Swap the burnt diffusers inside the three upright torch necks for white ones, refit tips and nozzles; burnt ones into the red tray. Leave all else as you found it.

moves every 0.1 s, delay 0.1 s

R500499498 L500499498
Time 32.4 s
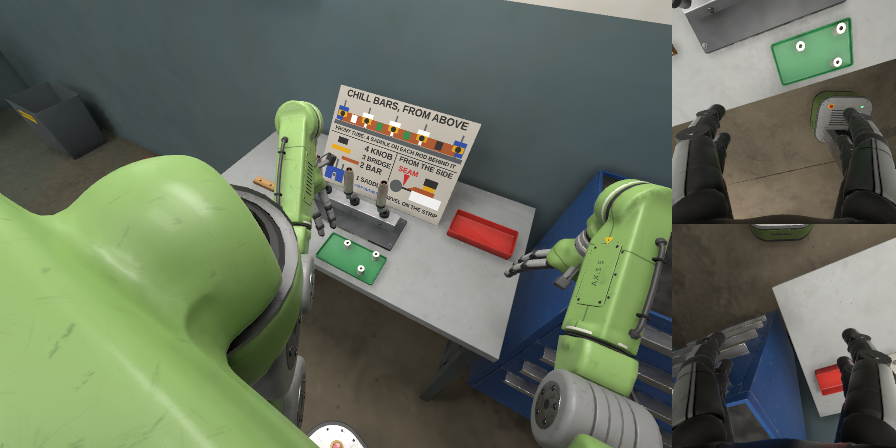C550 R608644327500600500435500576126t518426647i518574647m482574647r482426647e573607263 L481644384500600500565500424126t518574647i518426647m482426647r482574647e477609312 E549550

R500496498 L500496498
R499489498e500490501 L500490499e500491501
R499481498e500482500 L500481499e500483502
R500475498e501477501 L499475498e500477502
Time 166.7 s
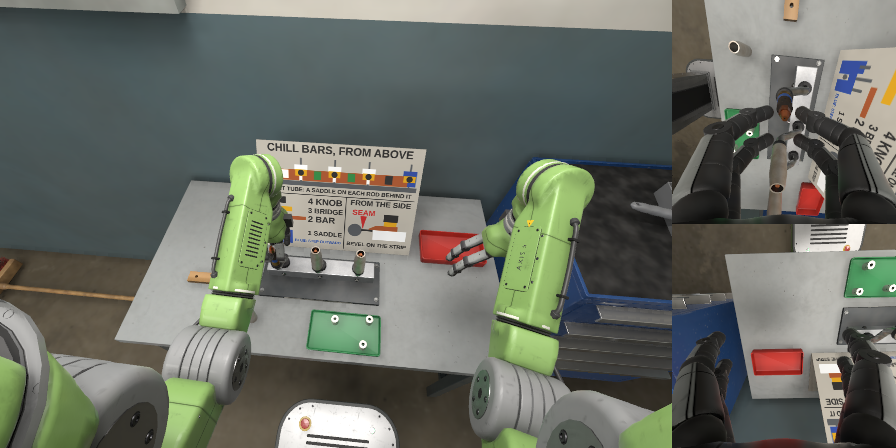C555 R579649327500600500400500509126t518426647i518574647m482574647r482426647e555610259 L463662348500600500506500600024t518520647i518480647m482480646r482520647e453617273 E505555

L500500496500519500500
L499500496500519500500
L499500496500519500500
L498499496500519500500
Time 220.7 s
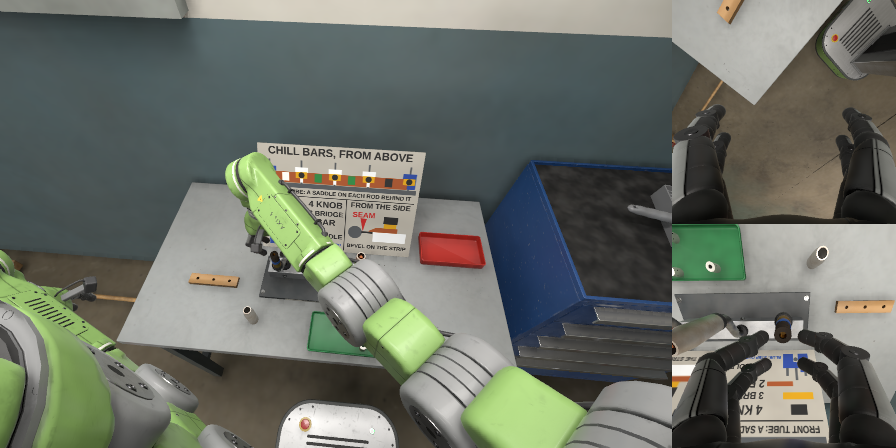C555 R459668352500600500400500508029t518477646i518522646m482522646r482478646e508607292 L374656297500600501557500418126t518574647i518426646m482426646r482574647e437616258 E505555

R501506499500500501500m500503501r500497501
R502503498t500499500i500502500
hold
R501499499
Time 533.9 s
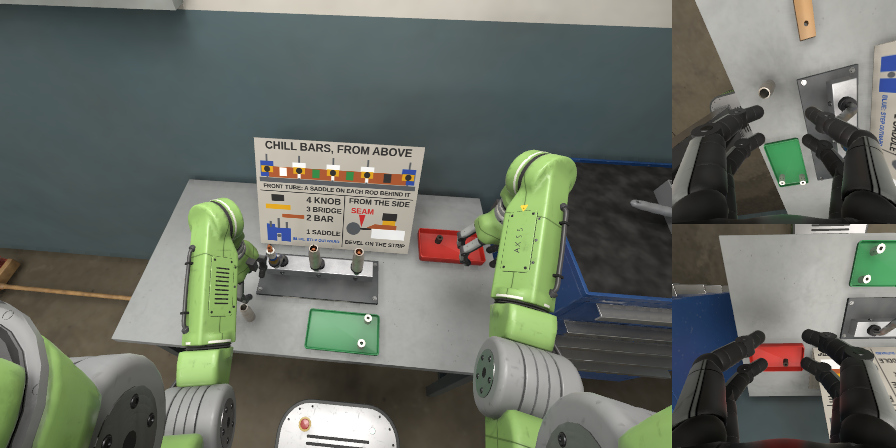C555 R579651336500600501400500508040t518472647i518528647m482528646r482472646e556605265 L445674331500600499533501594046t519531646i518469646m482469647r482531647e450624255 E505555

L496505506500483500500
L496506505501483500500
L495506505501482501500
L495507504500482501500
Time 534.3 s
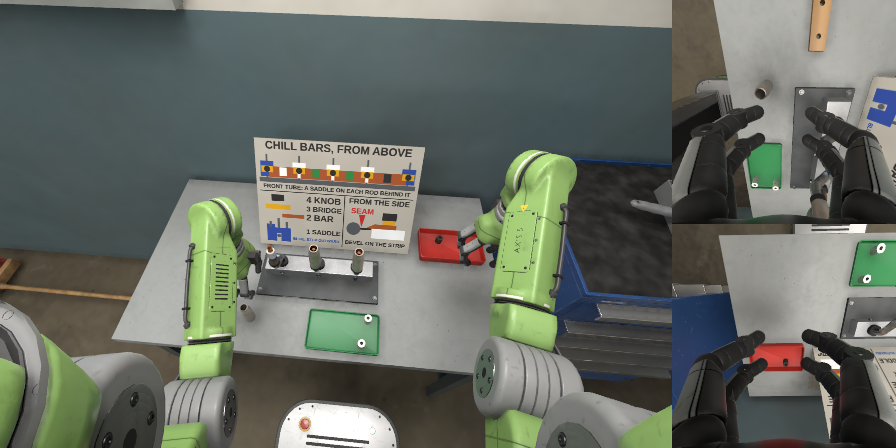C555 R579651336500600501400500508040t518472647i518528647m482528646r482472646e556605265 L443677334500600499507501600046t519531646i518469646m482469647r482531647e449626258 E505555

L496508504500482500500
L496508503501481500500
L496508501501481500500
L497509500500481500500
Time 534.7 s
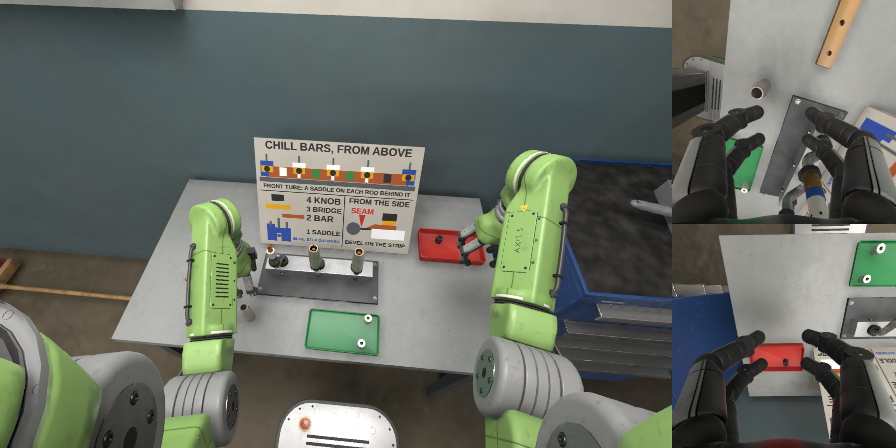C555 R579651336500600501400500508040t518472647i518528647m482528646r482472646e556605265 L441680336500600499479500598046t519531646i518469646m482469647r482531647e449629260 E505555

L498509500500481500500
L498508500500481500500
L498507498500481500500
L498507496501482500500
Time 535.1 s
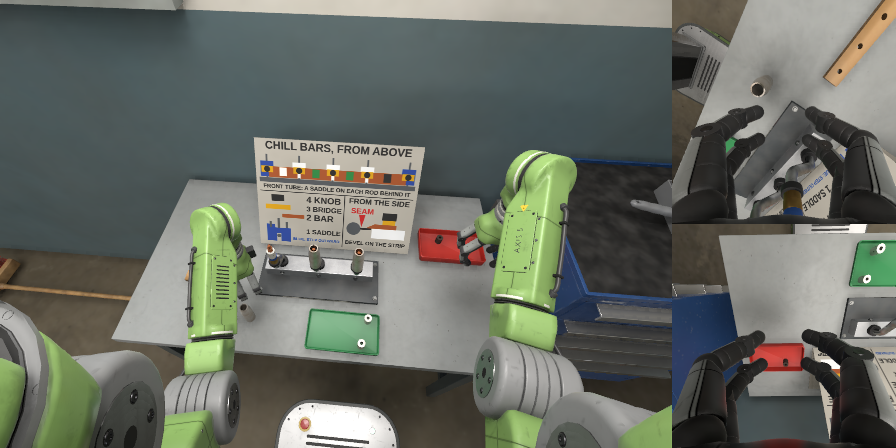C555 R579651336500600501400500508040t518472647i518528647m482528646r482472646e556605265 L440684336500600499451501587046t519531646i518469646m482469647r482531647e449631261 E505555

L498507496501482500500
L499506495500482500500
L499505495500482501500
L498505494500482501500
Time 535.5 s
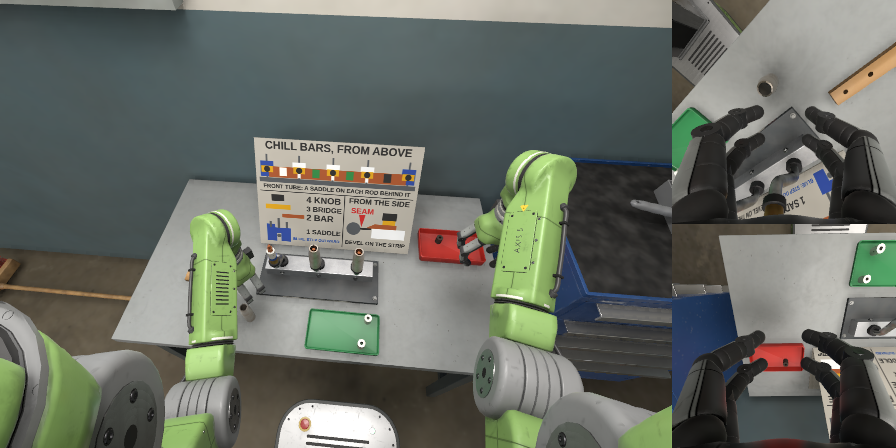C555 R579651336500600501400500508040t518472647i518528647m482528646r482472646e556605265 L440687335500600499429500571046t519531646i518469646m482469647r482531647e449633259 E505555

L498505494500483500500
L499504493500483500500
L500503493500483500500
L499503493500484500500
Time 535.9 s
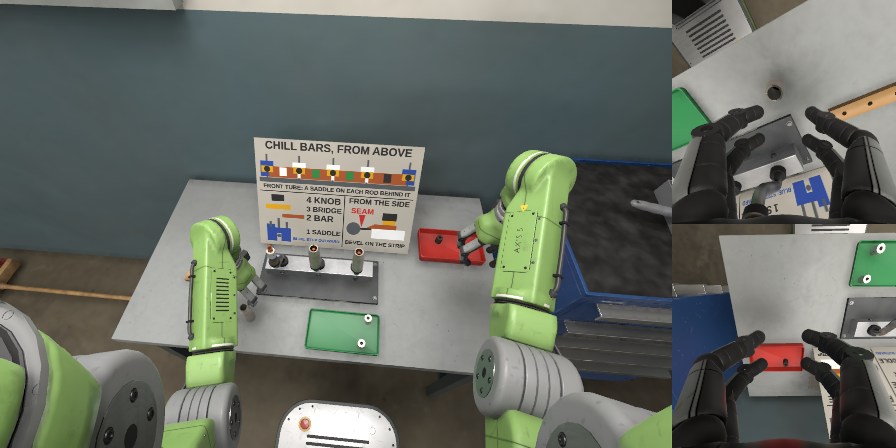C555 R579651336500600501400500508040t518472647i518528647m482528646r482472646e556605265 L439689332500600499413500549046t519531646i518469646m482469647r482531647e449635257 E505555

L499502494500485500500
L499501495500485500500
L499501495500485500500
L499501494500486500500
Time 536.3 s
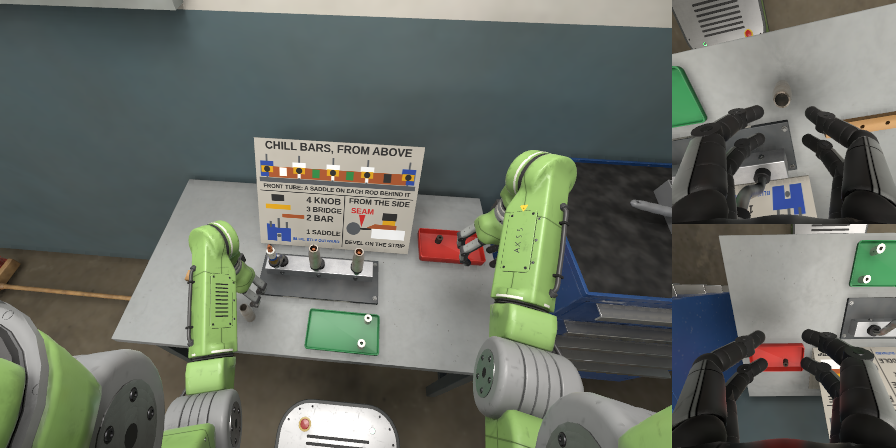C555 R579651336500600501400500508040t518472647i518528647m482528646r482472646e556605265 L439690330500600499404500527046t519531646i518469646m482469647r482531647e449636255 E505555

L499500495500487500500
L499500496500488500500
L499500497500493500500
hold
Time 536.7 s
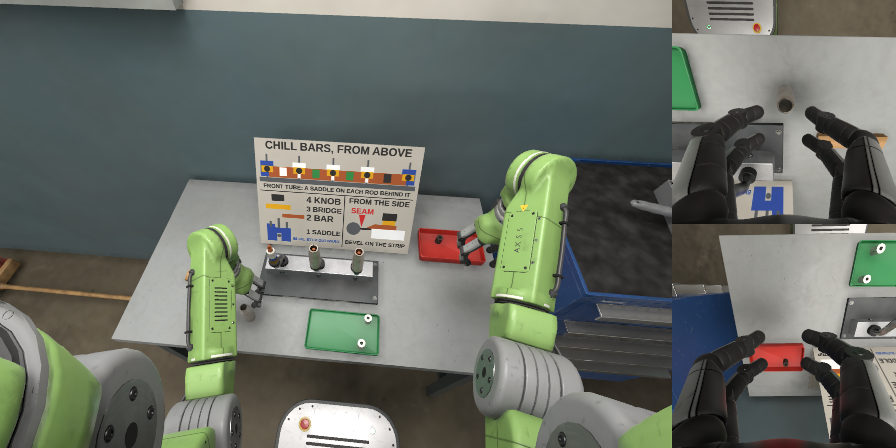C555 R579651336500600501400500508040t518472647i518528647m482528646r482472646e556605265 L438691329500600499400500509046t519531646i518469646m482469647r482531647e449636253 E505555

hold
L500502499
L500506499t500499500i500501500m500502500r500498500
L500509498m500501500r500499500
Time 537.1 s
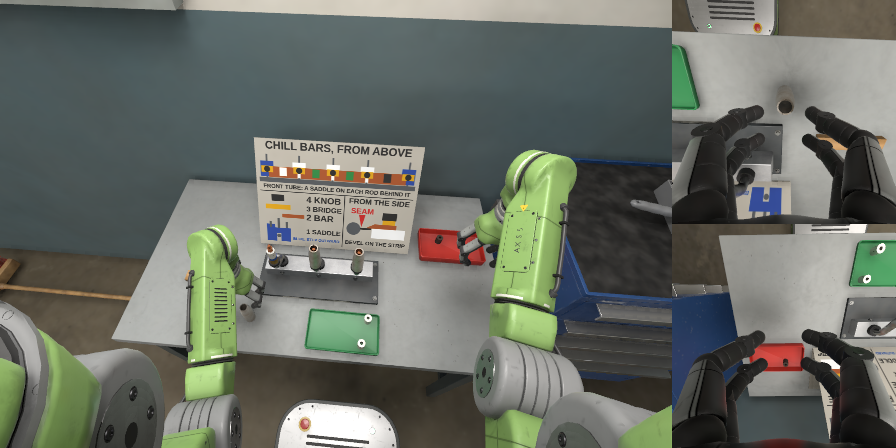C555 R579651336500600501400500508040t518472647i518528647m482528646r482472646e556605265 L438691328500600499400500509046t519531646i518469646m482469647r482531647e449637253 E505555

L499512499501500500500m500501500r500499500
L499514499
L500514499m500501500r500499500
L500514499t500499500
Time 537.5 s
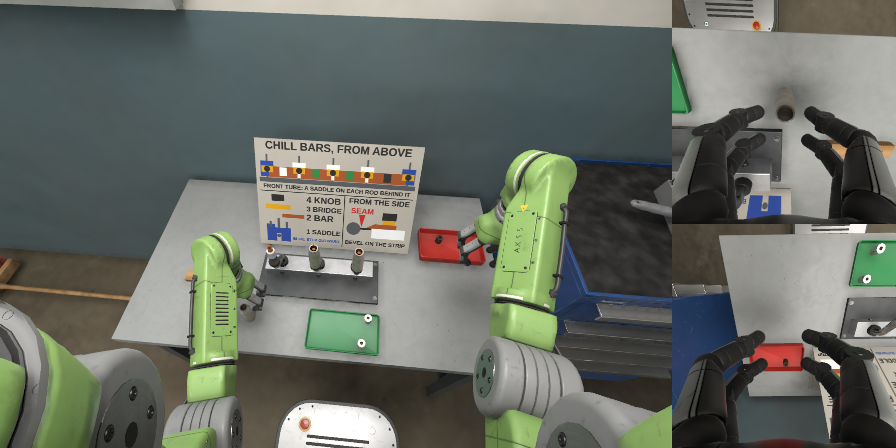C555 R579651336500600501400500508040t518472647i518528647m482528646r482472646e556605265 L438697328500600500400500509044t519530646i518470646m482470647r482530647e450638252 E505555

L500513500
L500510499
L500506499
L500503499
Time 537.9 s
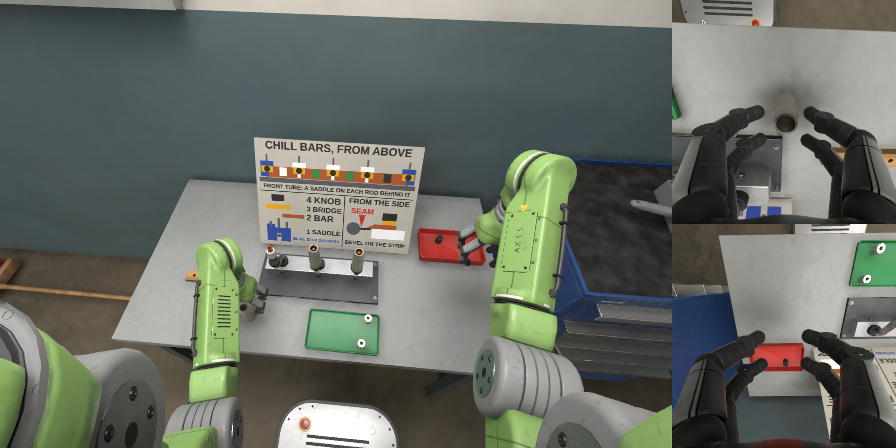C555 R579651336500600501400500508040t518472647i518528647m482528646r482472646e556605265 L438702328500600500400500509043t519529646i518470646m482471647r482529647e450639252 E505555

hold
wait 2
L499499499
L499499498t500497500i500502500m500503500r500497500
L499499498t500496500i500505500m500504500r500496500
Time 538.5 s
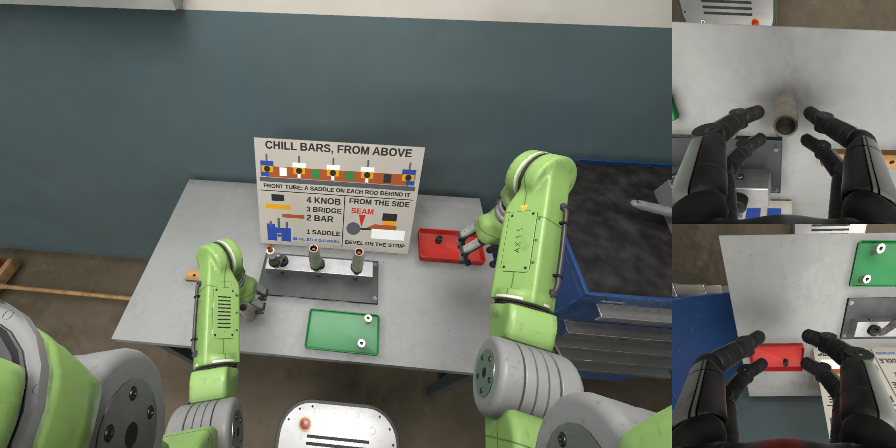C555 R579651336500600501400500508040t518472647i518528647m482528646r482472646e556605265 L438703328500600500400500509043t519529646i518470646m482471647r482529647e450639252 E505555

Lt500496500m500504500
Li500504499m500504499r500496499
Lt500492498i500510497m500512497r500488497
Lt500496500i500504500m500504500r500496500
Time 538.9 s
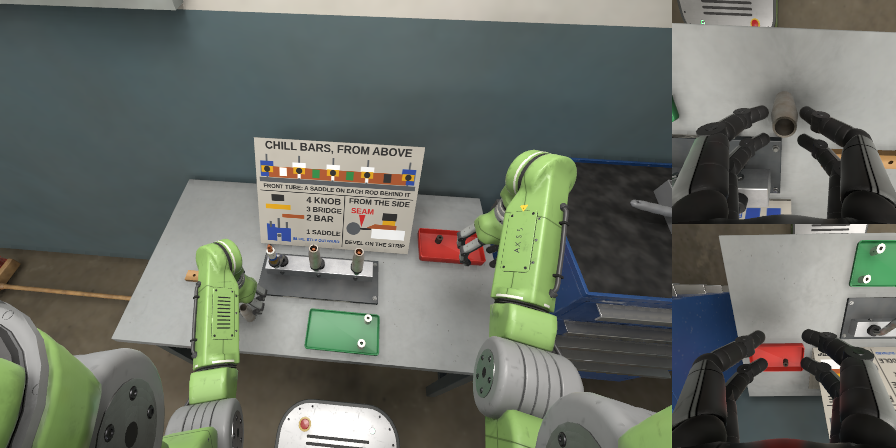C555 R579651336500600501400500508040t518472647i518528647m482528646r482472646e556605265 L438703328500600500400500509033t519524646i518476646m482476646r482524646e450639252 E505555

Lt500496500i500502501m500503501r500497501
Lt500502501i500496502m500502502r500498502
hold
Li500498500m500505500r500495500
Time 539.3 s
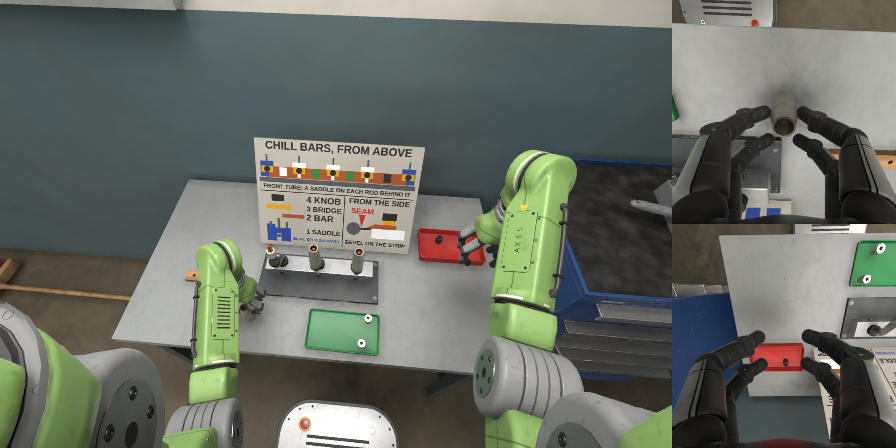C555 R579651336500600501400500508040t518472647i518528647m482528646r482472646e556605265 L438703328500600500400500509030t519522647i518477647m482482647r482518647e450639252 E505555

Lm500506500r500494500
Lm500506500r500494500
Lm500506500r500494500
Lm500506500r500494500
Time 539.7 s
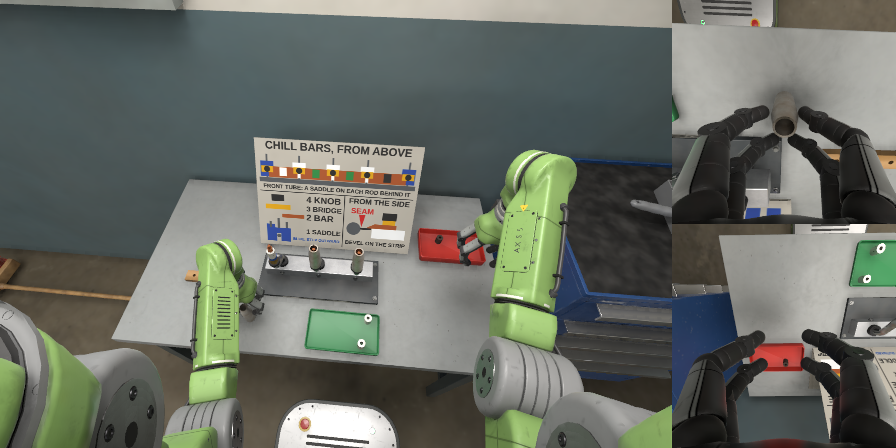C555 R579651336500600501400500508040t518472647i518528647m482528646r482472646e556605265 L438703328500600500400500509032t519523647i518476647m482488647r482512647e450639252 E505555

Lm500506500r500494500
Lt500497500i500503500m500503499r500497499
Lt500490497i500513496m500512494r500488494
Lt500498500i500502500m500503499r500497499
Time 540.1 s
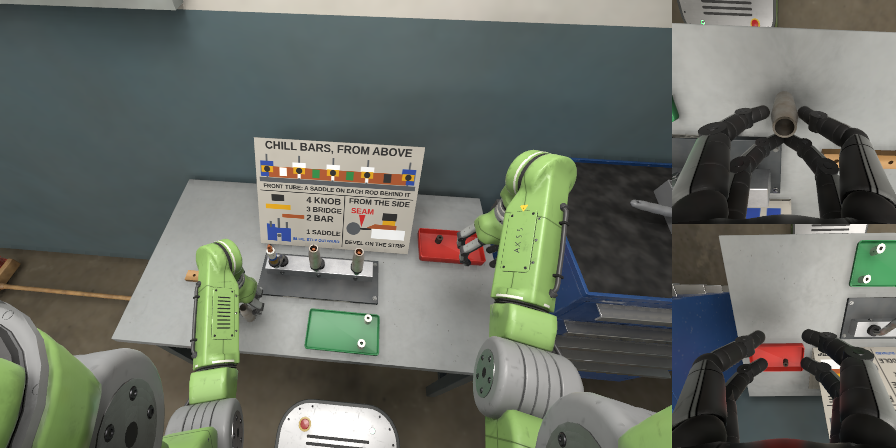C555 R579651336500600501400500508040t518472647i518528647m482528646r482472646e556605265 L438703328500600500400500509029t519521647i518477646m482493647r482507647e450639252 E505555

Lt500498500i500502500m500503499r500497499
Lt500492497i500510497m500512495r500488495
Lt500485494i500520493m500520489r500480489
L500499500t500483493i500524490m500524486r500476486
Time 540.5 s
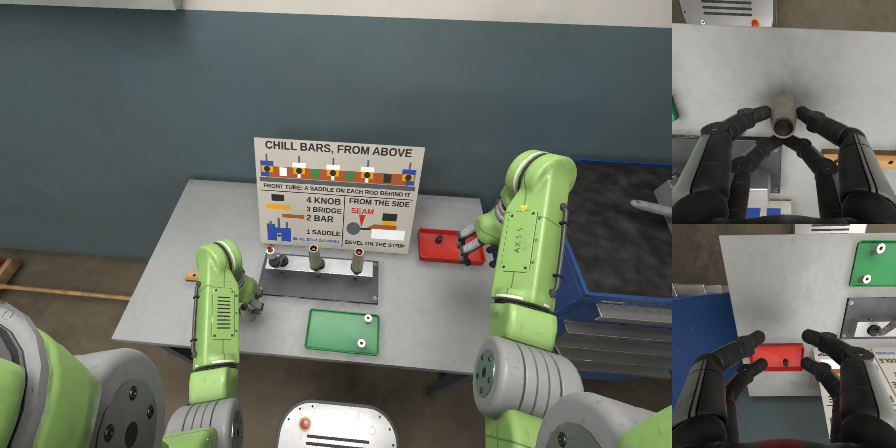C555 R579651336500600501400500508040t518472647i518528647m482528646r482472646e556605265 L438703328500600500400500509025t519519646i518479646m482494646r482506646e450639252 E505555

L500494501i500524490m500524486r500476486
L499489502t500484493i500524490m500524486r500476486
L498486504t500483493i500524490m500525486r500475486
L497485506i500525489m500525485r500475485
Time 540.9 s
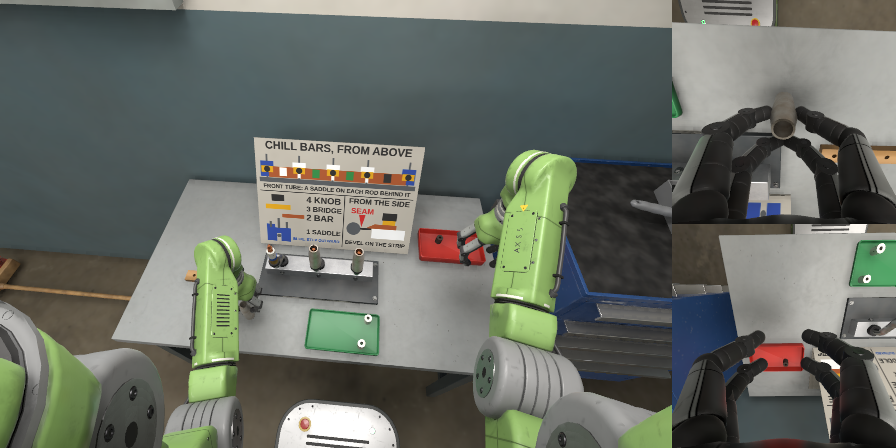C555 R579651336500600501400500508040t518472647i518528647m482528646r482472646e556605265 L438700329500600500400500509023t519518646i518480646m482495646r482505646e450639252 E505555

L497484510
L496484512
L495482514
L495481514
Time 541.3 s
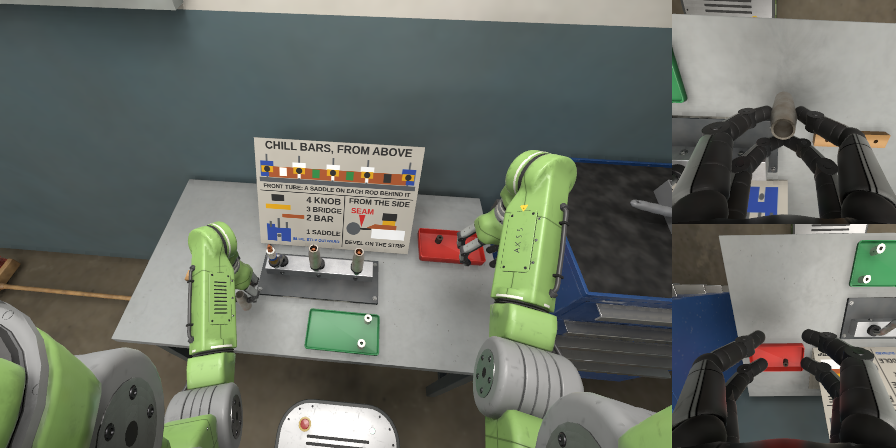C555 R579651336500600501400500508040t518472647i518528647m482528646r482472646e556605265 L436693334500600500400500509023t519518646i518480646m482495646r482505646e449637257 E505555

L496478514
L496476514
L496475513
L497474513
